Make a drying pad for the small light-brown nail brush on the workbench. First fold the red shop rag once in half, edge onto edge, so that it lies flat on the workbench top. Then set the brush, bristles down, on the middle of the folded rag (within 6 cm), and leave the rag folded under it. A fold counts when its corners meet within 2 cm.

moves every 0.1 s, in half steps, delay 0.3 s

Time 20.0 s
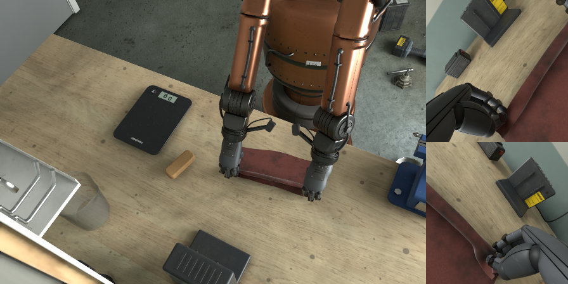C559 R491744373503600508463509407000t514538601i517550605m504548604r490545602e513642445 L539743356503600508537491593000t514461601i518451605m503453604r490456603e562632416

R501488506 L503490507
R505474515498500501500 L508478516498500501500
R510462526496500502500 L512464530496500502500
R515454535496500502500 L517454541496500502500e484452536
R515448541496500502500 L517452545496500502500e485448543
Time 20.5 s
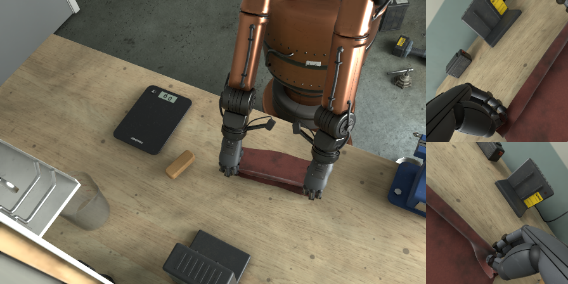C559 R492742373503600508463508407000t514538601i517550605m504548604r490545602e513641445 L540742357503600508537492593000t514461601i518451605m503453604r490456603e561631417

R515446546496500502500 L516452548496500502500
R516450543496500502500 L518454547496500502500
R517454541 L519460544
R516462537498500501500 L517470541497500499500
R513470532496500502500 L516478537496500500500
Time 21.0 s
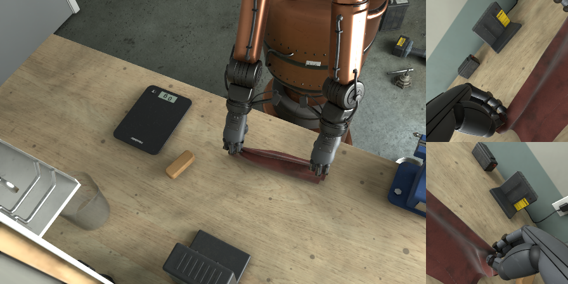C559 R495729384502600503463504407000t514538601i517550605m504548604r490545602e516624452 L544730369501600504537496593000t514461601i518451605m503453604r490456603e558618426

R509480527 L512486530496500502500
R507488519498500501500 L509492524
R504496509 L506496513498500501500
L502498504
R500498500
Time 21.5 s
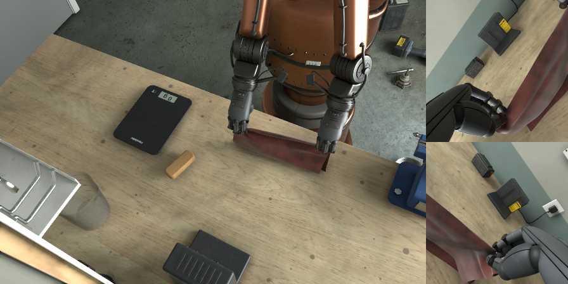C559 R499721392501600501463501407000t514538601i517550605m504548604r490545602e519613459 L548723379500600501537499593000t514461601i518451605m503453604r490456603e557610435

hold
hold
hold
R500500500498500501500
hold
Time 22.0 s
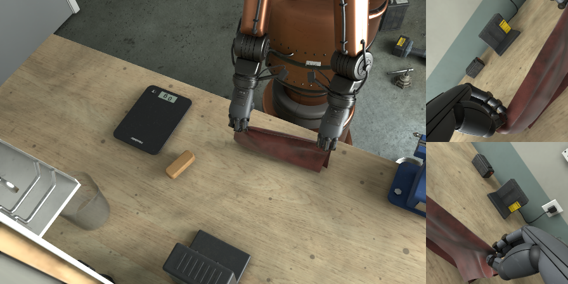C559 R499720393500600501463501407000t514538601i517550605m504548604r490545602e519612459 L548723380500600500537500593000t514461601i518451605m503453604r490456603e557609436

hold
hold
hold
hold
hold
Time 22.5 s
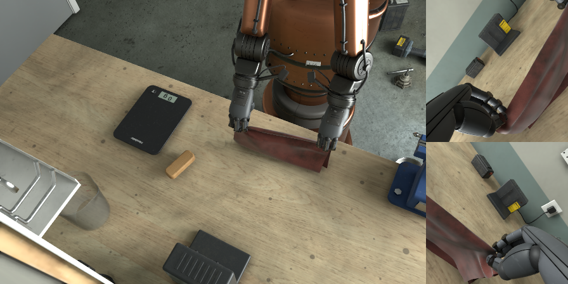C559 R499721393500600500463500407000t514538601i517550605m504548604r490545602e519612459 L548723380500600500537500593000t514461601i518451605m503453604r490456603e557609436

hold
hold
R502494504 L502494504
R503488505 L504488509
R503488510 L506488513
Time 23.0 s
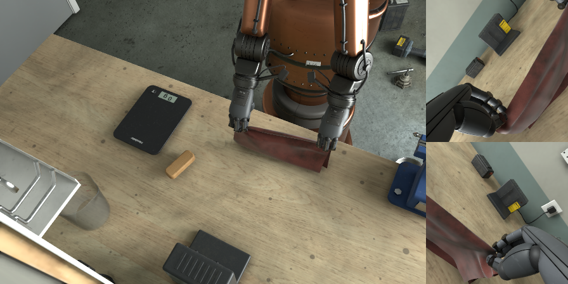C559 R499721393500600500463500407000t514538601i517550605m504548604r490545602e519612459 L548723379500600500537500593000t514461601i518451605m503453604r490456603e557609436

R503492512 L506492513
R503494505
L501498502
hold
hold
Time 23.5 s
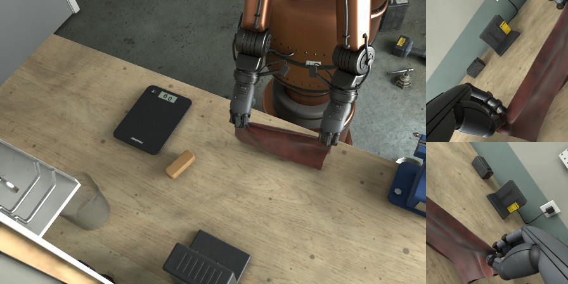C559 R500718395500600500463500407000t514538601i517550605m504548604r490545602e520610461 L549721382500600500537500593000t514461601i518451605m503453604r490456603e558607438

hold
hold
hold
hold
hold
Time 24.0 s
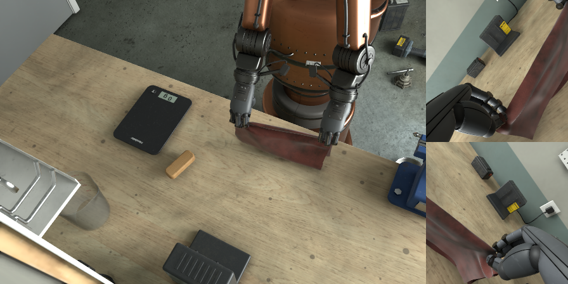C559 R500718395500600500463500407000t514538601i517550605m504548604r490545602e520610461 L549721382500600500537500593000t514461601i518451605m503453604r490456603e558607438

hold
hold
hold
hold
hold
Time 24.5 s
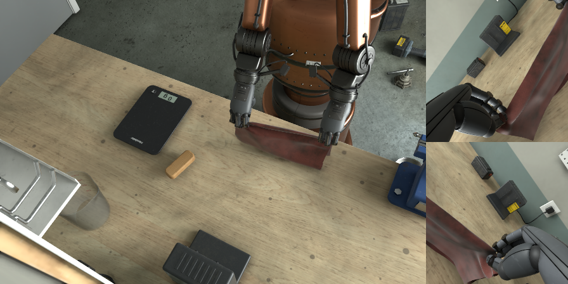C559 R500718395500600500463500407000t514538601i517550605m504548604r490545602e520610461 L549721382500600500537500593000t514461601i518451605m503453604r490456603e558607438

hold
hold
hold
hold
hold
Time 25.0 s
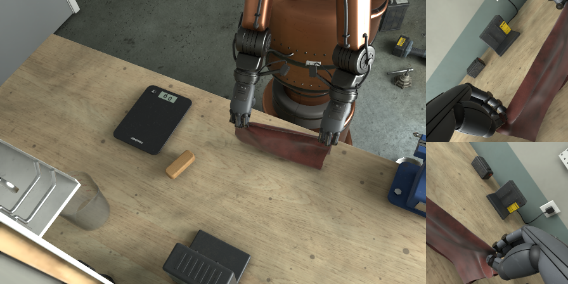C559 R500718395500600500463500407000t514538601i517550605m504548604r490545602e520610461 L549721382500600500537500593000t514461601i518451605m503453604r490456603e558607438

hold
hold
R498502496502500499500 L497502495502500499500
R495504489 L495506489
R493508486504500498500 L495510485504500498500
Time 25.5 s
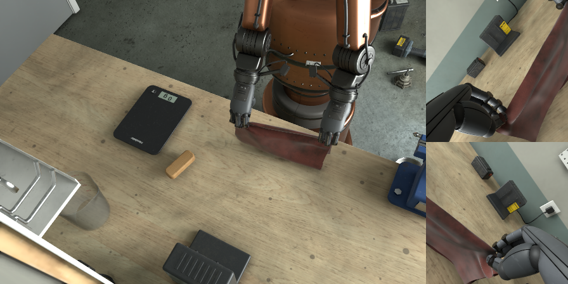C559 R500718395500600500463500407000t514538601i517550605m504548604r490545602e520610461 L549721382500600500537500593000t514461601i518451605m503453604r490456603e558607438

R492512484 L493512481
R492520479502500499500 L491516478504500498500
R491526478504500498500 L489522477
R489534472 L489530472502500499500
R485540465502500499500 L486536467502500499500
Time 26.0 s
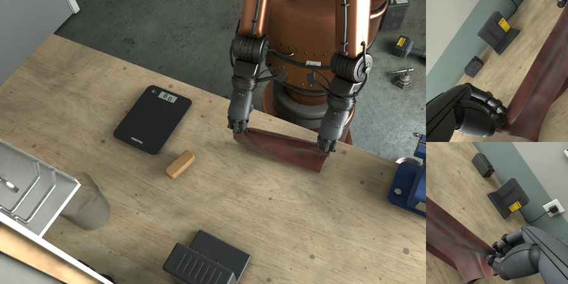C559 R498721391501600502463503407000t514538601i517550605m504548604r490545602e519612459 L548724378501600502537497593000t514461601i518451605m503453604r490456603e558609435

R483546459502500499500 L484542461504500498500
R484550457502500499500 L482544458504500498500
R484552457504500498500 L483544455
R482550458 L482542453502500499500
R484542461502500499500 L483536459504500500500
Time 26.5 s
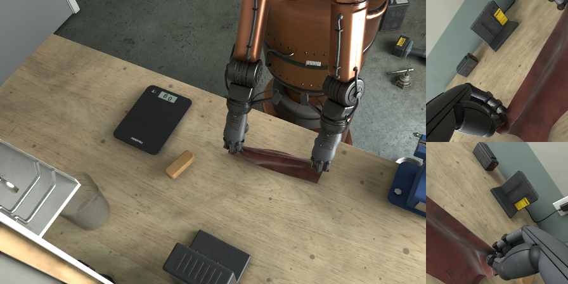C559 R495732382502600505463506407000t514538601i517550605m504548604r490545602e516624452 L544733369502600506537494593000t514461601i518451605m503453604r490456603e558618427

R488534470502500499500 L486528467
R494518483 L493516481
hold
hold
hold
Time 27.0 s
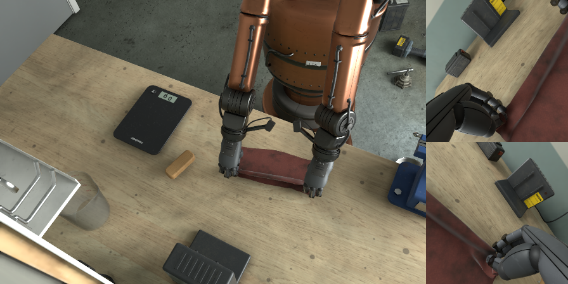C559 R491743372503600508463509407000t514538601i517550605m504548604r490545602e513641445 L540743358503600508537491593000t514461601i518451605m503453604r490456603e561631417

hold
hold
hold
R498502496 L497502493
R497504493 L493504486
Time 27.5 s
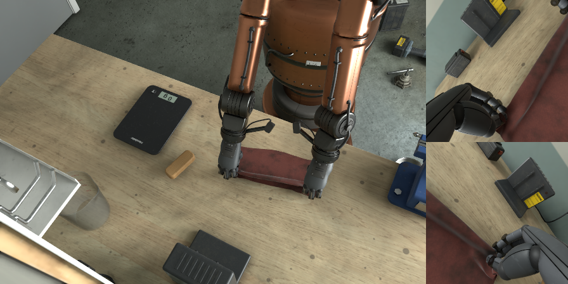C559 R491744372503600508463509407000t514538601i517550605m504548604r490545602e513643445 L540743358503600508537492593000t514461601i518451605m503453604r490456603e561632417

R497506493 L494506483
R497504495 L495504485
R499502498 L497502493
hold
hold
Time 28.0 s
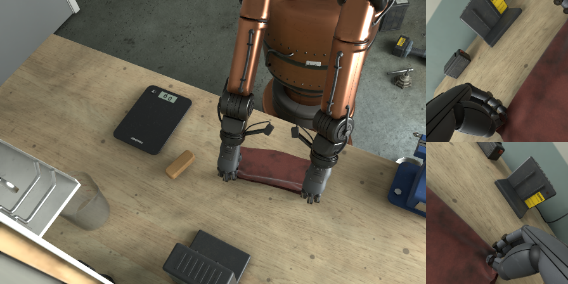C559 R490744370503600508463508407000t514538601i517550605m504548604r490545602e513644445 L538744355503600508537491593000t514461601i518451605m503453604r490456603e562634415

L500498500
Rt501505498i500494498m500500499r500502500 Lt500495498i499507498m501500500r500497500
Rt500493502i500502500m500506501r500508500 Lt499508502i499498500m500493501r500493500
R500498500t499483503i500508500m499510501r500509500 Lt499518503i499492500m500489501r500489500
Rt499481503i500509500m499510501r500512500 Lt499520503i499490500m500489501r500487500
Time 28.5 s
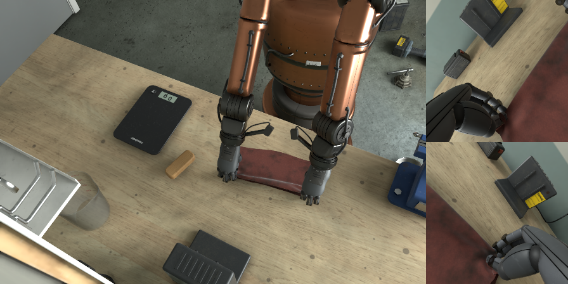C559 R490745370503600508463508407000t514538601i517550605m504548604r490545602e513645444 L538745354503600508537492593000t514461601i518451605m503453604r490456603e562635415

Rr500508500 Li500492500r500492500
R500500500t500494500 Lt500506500m500497500r500495500
hold
hold
R500498500 L499498498
